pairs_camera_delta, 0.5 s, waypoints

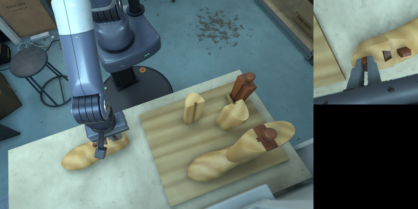R -135 105 646, 6 44 90, -94 33 -10, 9. Base. Camera 708, -7 -44 -90

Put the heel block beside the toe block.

position x=+1 y=+3 z=+5 rotation rx=+0.2 ry=-0.2 rz=+0.2 grip=-9 | base forward=+0 left=+0 turn_left=+0.0
